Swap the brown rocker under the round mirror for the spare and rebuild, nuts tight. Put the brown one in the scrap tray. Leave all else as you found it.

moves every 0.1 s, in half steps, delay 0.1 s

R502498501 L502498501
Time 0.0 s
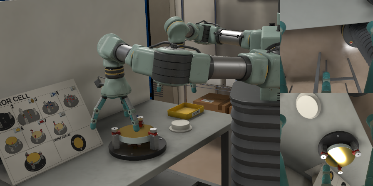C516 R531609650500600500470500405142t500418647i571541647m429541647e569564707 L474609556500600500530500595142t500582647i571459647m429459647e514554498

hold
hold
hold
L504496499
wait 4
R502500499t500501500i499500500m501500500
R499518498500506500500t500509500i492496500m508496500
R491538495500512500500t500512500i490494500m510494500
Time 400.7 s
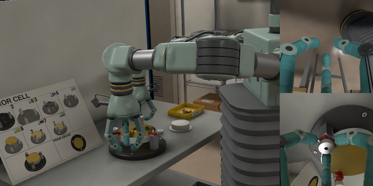C516 R491640644500600500527500404033t500475633i521512632m478513632e539576696 L480610510500600500499500600029t500523646i520489647m481489647e536544466

R502496499500350500500e493466496
R502496499500350500500
R502496501500350500500
R502498501500352500500
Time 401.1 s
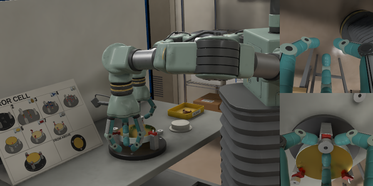C516 R491640644500600500590500456033t500475633i521512632m478513632e538570696 L480610510500600500499500600029t500523646i520489647m481489647e536544466

R502498501500352500500
R502498501499350502500
R502496501499350502500
R502496501500350500500
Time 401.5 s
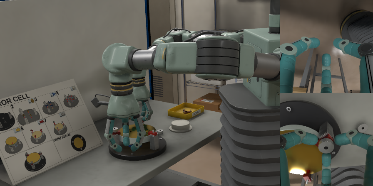C516 R491640644500600500593500537033t500475633i521512632m478513632e538567695 L480610510500600500499500600029t500523646i520489647m481489647e536544466

R502496501500352500500
R502496499500352500500
R502496499500350500500
R504498501500350500500
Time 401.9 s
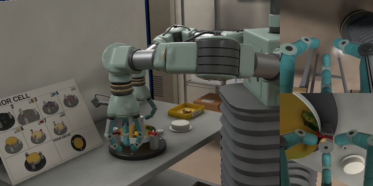C516 R491640644500600500535500594033t500475633i521512632m478513632e538563694 L480610510500600500499500600029t500523646i520489647m481489647e536544466

R502498501500350500500
R502498501500350500500
R500496500499350502500
R502498501500350500500
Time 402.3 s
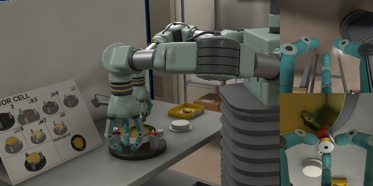C516 R491640644500600500453500589033t500475633i521512632m478513632e537560694 L480610510500600500499500600029t500523646i520489647m481489647e536544466

R502498501500352500500
R502498499500352500500e491478487
R502498499500370500500t500506500i496498501m504498501
R502496499500400500500
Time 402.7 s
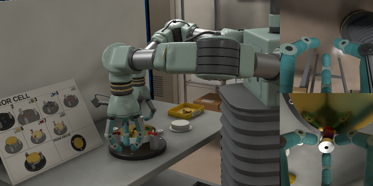C516 R490640644500600500404500527032t500476633i521512632m479512632e537556693 L480610510500600500499500600029t500523646i520489647m481489647e536544466

R504498499500438500500i496498500m504498500
R502496499500468500500t500503500i495497500m505497500
Rt500498500i495497500
Ri500500499m504497500
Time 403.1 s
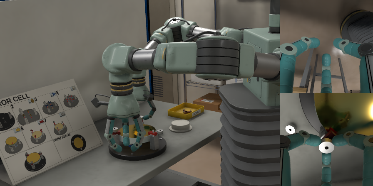C516 R490640644500600500400500499023t500480633i516510634m483510633e536555692 L480610510500600500499500600029t500523646i520489647m481489647e536544466

R504498501t500502498i497498497m503498497
Rt500506497i493496495m506497495
R504498499500508500500t500504498i494496496m505498496
R502496499500546500500t500503498i493496496m505497496
R502496499500592500500t500503498
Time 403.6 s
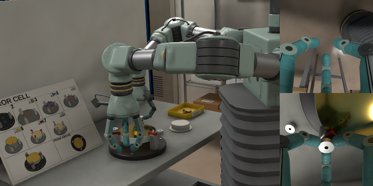C516 R490640644500600500400500501021t500481632i516510633m484509632e536556692 L480610510500600500499500600029t500523646i520489647m481489647e536544466

R502496499500628500500
R504496501500644500500
R504496501502648501500t500504498i492497495m506496496
R504496501502648501500t500505498i491496495m507495496
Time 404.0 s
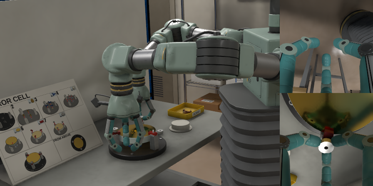C516 R490640644500600500423501563021t500481632i516509632m485509632e537558693 L480610510500600500499500600029t500523646i520489647m481489647e536544466

R502496501502648501500t500505497i490496494m508495495
R502496499499650502500m507495495
R502496501499650502500
R502496499499650502500
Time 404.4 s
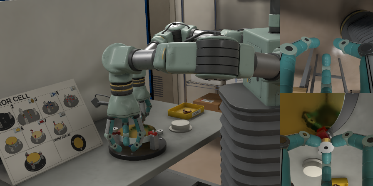C516 R490640644500600500495500600020t500481632i516509632m485509632e537562694 L480610510500600500499500600029t500523646i520489647m481489647e536544466

R502496499500650500500
R502494499500650500500
R502494501500650500500e497514497
R502494499500650500500
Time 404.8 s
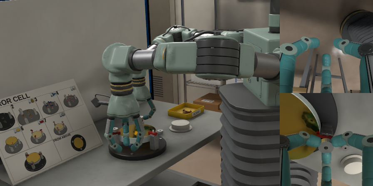C516 R491640644500600500571500571020t500481632i515509632m485509632e538566695 L480610510500600500499500600029t500523646i520489647m481489647e536544466

R502496499502650501500
R502496499502650501500
R502496499500650500500
R502496499500648500500
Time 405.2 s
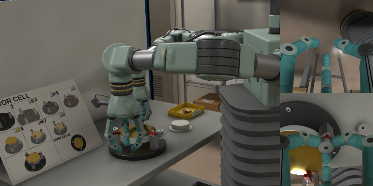C516 R491640644500600500600500494020t500481632i515509632m485509632e538569695 L480610510500600500499500600029t500523646i520489647m481489647e536544466

R502496501500648500500
R502496501500650500500i490497494
R502496501500650500500
R502496501500650500500
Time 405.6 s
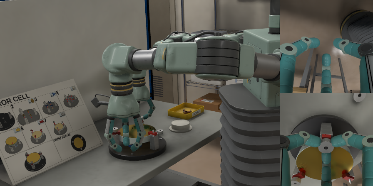C516 R491640644500600500563500422020t500481631i515509632m484509632e539573696 L480610510500600500499500600029t500523646i520489647m481489647e536544466

R502496501500650500500
R504496501500650500500
R504496501500650500500
R504498501500644500500t500504498i493497495m506496496
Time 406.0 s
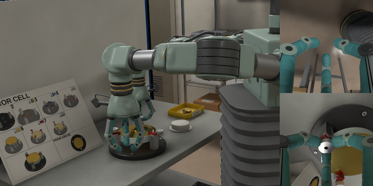C516 R491640644500600500484500401020t500482631i515509632m484509632e539578696 L480610510500600500499500600029t500523646i520489647m481489647e536544466

R502498501500616500500t500501500i497499499m502498499
R502496501500582500500t500499500i501500500m499500500
R502496501500544500500t500498500i502501500m498501500
R502498501500520500500t500496500i502502500m497501500
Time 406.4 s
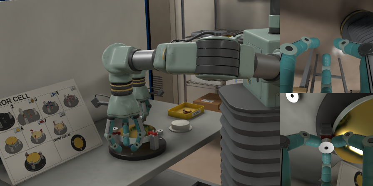C516 R491640644500600500429500429022t500481632i517510633m483510632e540581695 L480610510500600500499500600029t500523646i520489647m481489647e536544466

R502498501t500495500i503502500m496502500
Ri504503499
Ri504502499
Rt500499501i502501500
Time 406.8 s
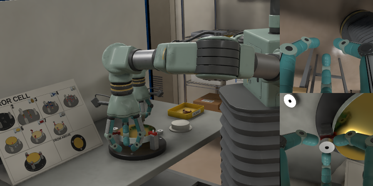C516 R490640645500600500426500433031t500476632i520512632m480512632e540582695 L480610510500600500499500600029t500523646i520489647m481489647e536544466

R502498499500476500500m499501500
R502498499500432500500
R502496499500388500500
R504496499500362500500
